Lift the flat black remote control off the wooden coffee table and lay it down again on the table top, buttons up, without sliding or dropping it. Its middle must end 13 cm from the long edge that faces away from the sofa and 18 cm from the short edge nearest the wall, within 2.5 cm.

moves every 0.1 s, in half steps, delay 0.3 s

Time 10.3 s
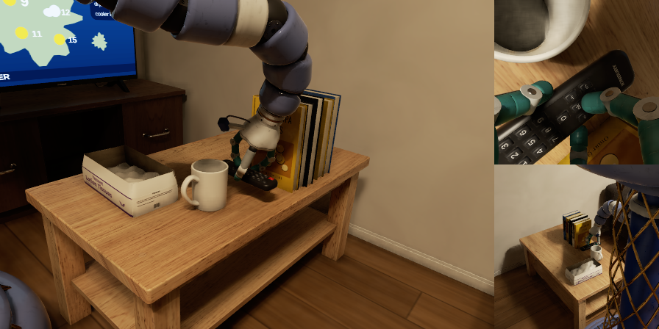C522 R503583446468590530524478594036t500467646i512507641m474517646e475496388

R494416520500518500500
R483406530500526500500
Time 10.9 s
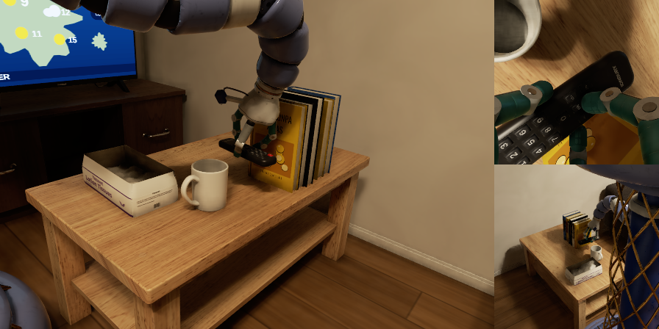C522 R501565452473590534538478590036t500467646i512507641m474517646e471495384

R443448571502544502500
R442456575502544502500
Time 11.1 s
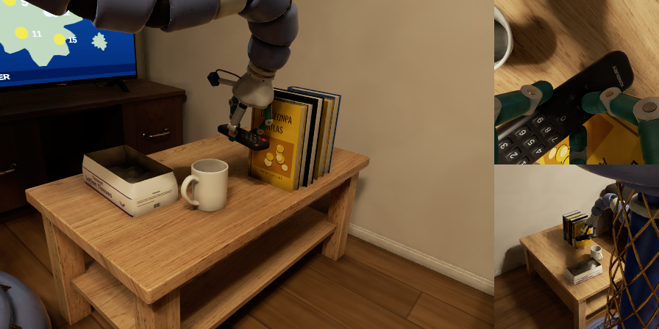C522 R498558456478590537549478584036t500467646i512507641m474517646e466495384

R442464581502544502500
R444470581500544500500
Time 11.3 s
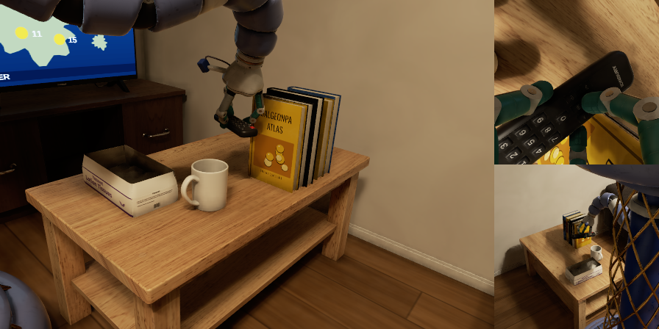C522 R492553464484590540562478575036t500467646i512507641m474517646e460496386

R445474587500544500500
R453476592500544500500e440498562
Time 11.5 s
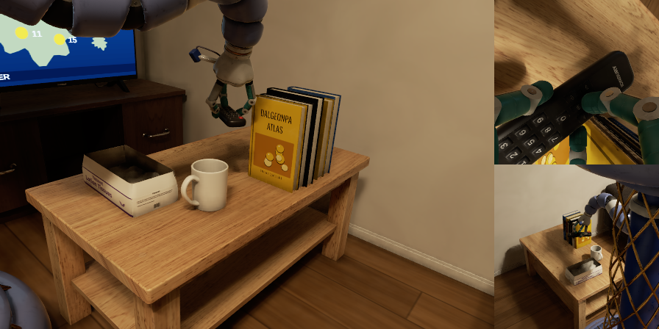C522 R489550469487590542569478569036t500467646i512507641m474517646e455497390

R456480596502544500500
R466482603502544498500m510482494
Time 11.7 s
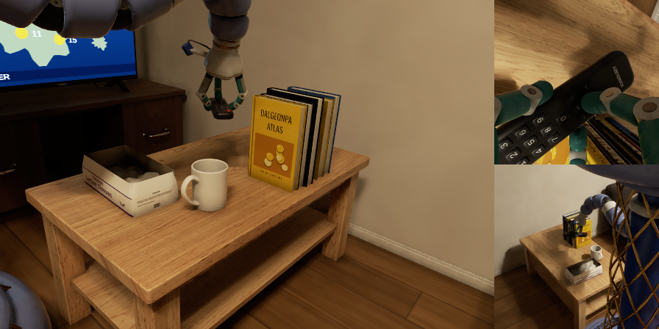C522 R484548476493590543577478560036t500467646i512507641m473517646e449497395

R473482610500544498500
R487484615500542498500
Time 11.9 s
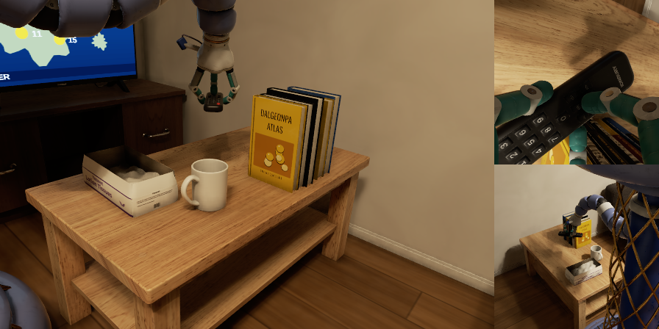C522 R481547484498590543584478549036t500467646i512507641m473517646e444497401

R497484614500540498500
R515486612500536498500
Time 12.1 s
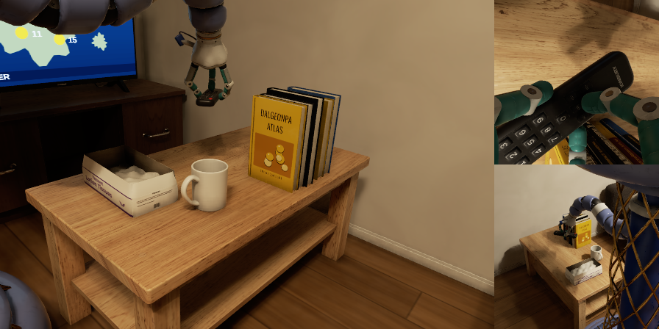C522 R478545496505590543591478535036t500467646i512507641m472517647e440496408

R527482611502530498500
R542482607500524498500
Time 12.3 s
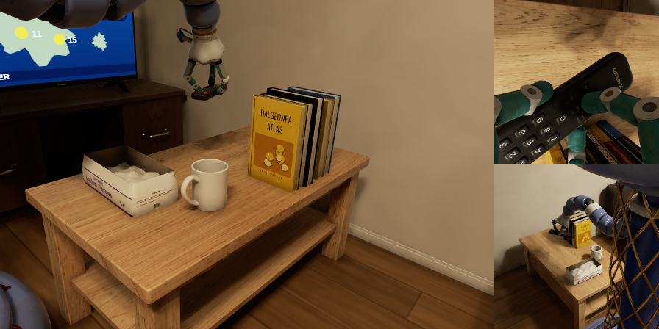C522 R478545503509590542594478527037t500467646i512507641m472516647e437493418

R555480600500520498500
R564480591
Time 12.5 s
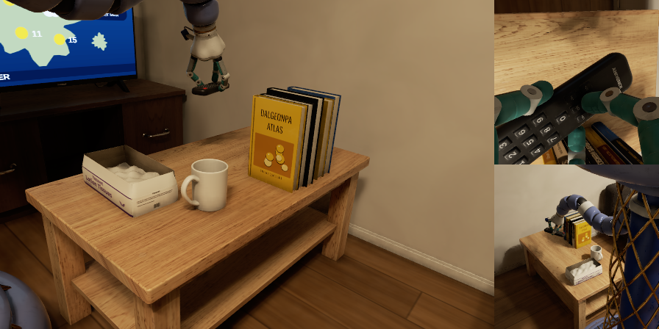C522 R480544512513590541596478518037t500467646i512507641m472516647e437490427

R568476583
R571478571502502498500
